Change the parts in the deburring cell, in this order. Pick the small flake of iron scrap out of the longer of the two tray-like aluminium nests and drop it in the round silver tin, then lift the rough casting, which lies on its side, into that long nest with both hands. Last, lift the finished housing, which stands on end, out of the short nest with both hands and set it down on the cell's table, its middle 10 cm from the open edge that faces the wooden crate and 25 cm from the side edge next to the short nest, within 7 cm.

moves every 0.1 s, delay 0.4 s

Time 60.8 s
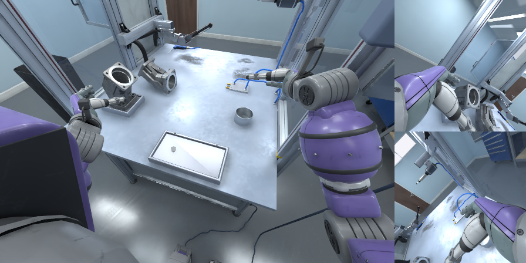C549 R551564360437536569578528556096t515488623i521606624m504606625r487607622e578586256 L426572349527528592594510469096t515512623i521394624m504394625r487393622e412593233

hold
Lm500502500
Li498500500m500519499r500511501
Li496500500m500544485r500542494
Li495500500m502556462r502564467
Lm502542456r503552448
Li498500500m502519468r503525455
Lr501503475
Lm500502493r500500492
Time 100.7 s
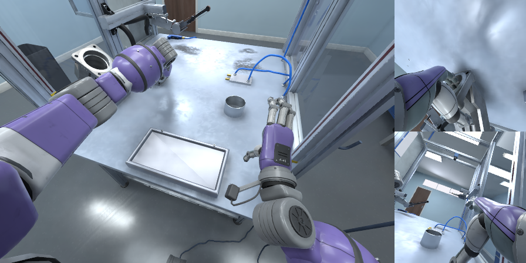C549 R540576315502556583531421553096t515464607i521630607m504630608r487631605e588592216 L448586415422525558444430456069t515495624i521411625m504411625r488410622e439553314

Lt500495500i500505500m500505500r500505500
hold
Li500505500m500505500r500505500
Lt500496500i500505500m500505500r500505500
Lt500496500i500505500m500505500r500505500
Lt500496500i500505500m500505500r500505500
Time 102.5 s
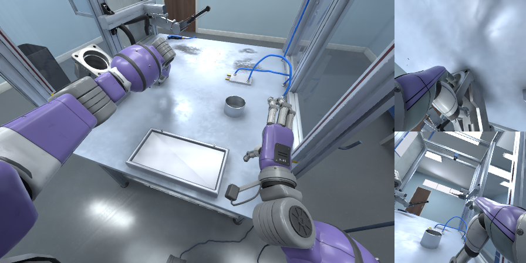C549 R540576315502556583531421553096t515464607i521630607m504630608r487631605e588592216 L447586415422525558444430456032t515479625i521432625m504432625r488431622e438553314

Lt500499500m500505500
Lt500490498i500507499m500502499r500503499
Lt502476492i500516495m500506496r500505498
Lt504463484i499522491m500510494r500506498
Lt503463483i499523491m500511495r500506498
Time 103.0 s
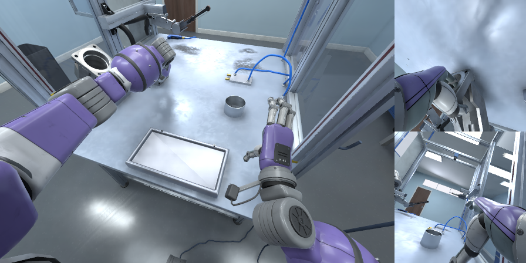C549 R540576315502556583531421553096t515464607i521630607m504630608r487631605e588592216 L447586415422525558444430456022t515474625i521434626m504438626r488435622e438553314

Lm501511496
Lm501511496r500505498
Lt500467485
hold
L502498499
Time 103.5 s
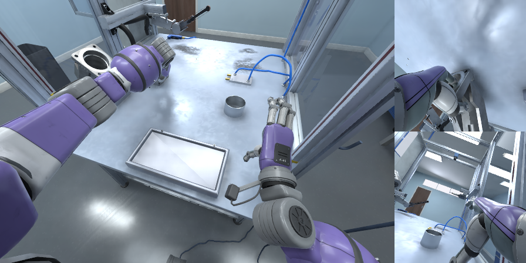C549 R540576315502556583531421553096t515464607i521630607m504630608r487631605e588592216 L447586415423526558444430456015t518469623i519438624m504439624r488437621e438553313

L504498498t498467485
L507496495501500501500
L511495491501501501500
L517493485501502500500
L524492477500503500500t501466484r501505499
L529491471500504500500t498474486e488503495
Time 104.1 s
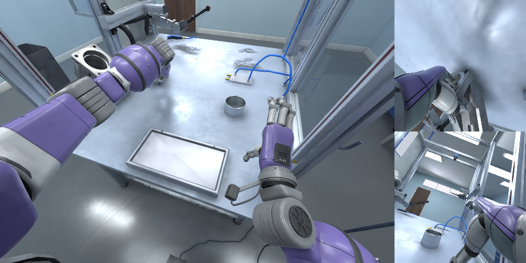C549 R540576315502556583531421553096t515464607i521630607m504630608r487631605e588592215 L447586415423526558444430457014t519468624i519438625m504439624r487437621e438553313

L532490467500505500500
L531490465500505500500
L529490464501505500500t497476487r500507497
L527490463501506499500
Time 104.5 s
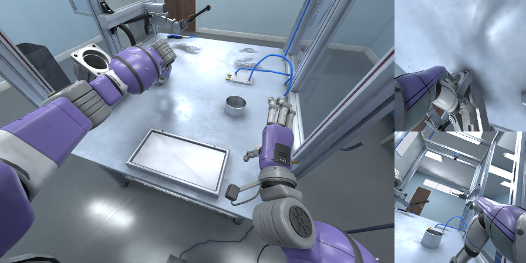C550 R541576314502556583531421553096t515464607i521630607m504630608r487631605e588592215 L449586411424526559443430457007t522460622i518437625m504440625r487436622e435555311

L524490463501506499500
L523490462501506499500
L522491462500505500500
L520490460500505500500
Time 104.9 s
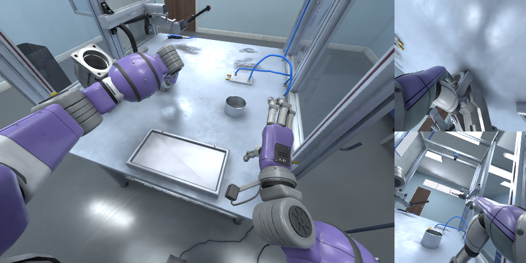C550 R541577315502556583531421553096t515464607i521630607m504630608r487631605e588592215 L458586399427525563442429460006t524459621i518437625m504440625r488436622e429558308

L520490459501505499500
L519490459501505499500
L519491461501504499500
L520491462501503499500
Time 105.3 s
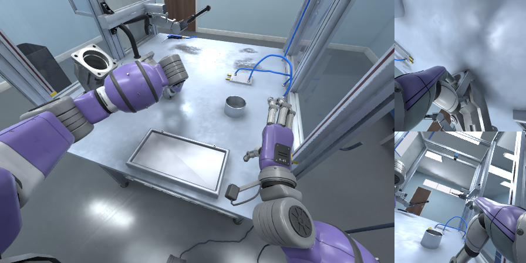C550 R541577315502556583531421553096t515464607i521630607m504630608r487631605e588592215 L465586386431525568439429464005t524459621i518437625m504440625r488436622e424560305

L521490463
L522491463
L522491464
L522491465
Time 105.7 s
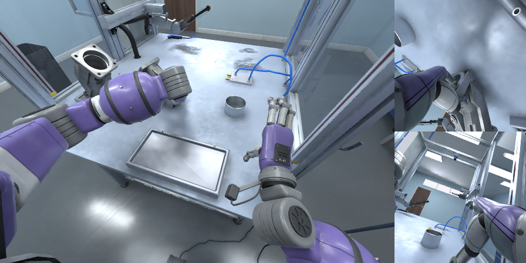C550 R541577315502556583531421553096t515464607i521630607m504630608r487631605e588592215 L471586371436525572437429468005t525459621i518437625m504440625r488435622e421562302

L522491464
L521492465e518505505
L521493467501500499500
L518494472
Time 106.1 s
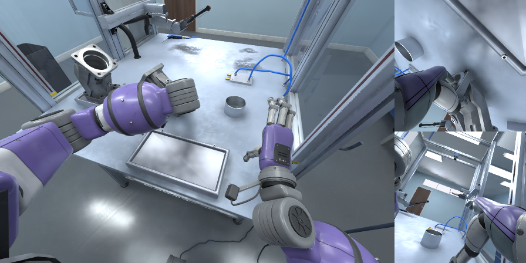C550 R541577315502556583531421553096t515464607i521630607m504630608r487631605e588592215 L477586359436525573437429469005t525459621i518437625m504440625r488435622e423565302

L515496477
L512498482
L510499486
Lm500509496r500506498
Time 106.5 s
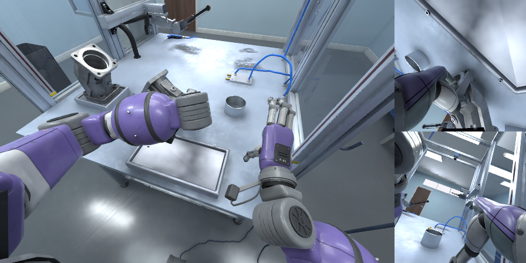C550 R540576314502556583531421553096t515464607i521630607m504630608r487631605e588592215 L483585347436525572437429468005t525459621i518437625m504440625r488435622e429568303

hold
hold
hold
L501499499500500500500
